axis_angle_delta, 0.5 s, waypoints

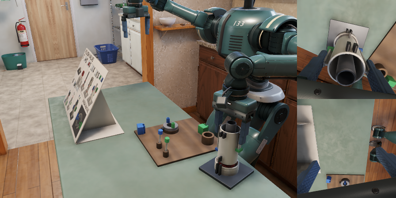R 474 -219 333, 0 1 -100, -97 -24 0, 110. L 427 431 136, 1 0 -100, 27 -96 1, 74. Base. Camera 887 956 546, -34 -85 -40, -93 38 -3

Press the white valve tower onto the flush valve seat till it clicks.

right position: 0.0 0.0 0.0
left position: 0.0 0.1 -2.2; rotation: -0.40 -0.79 -0.46 0.4; gripper: 6.4
base: 0.0 0.0 0.0
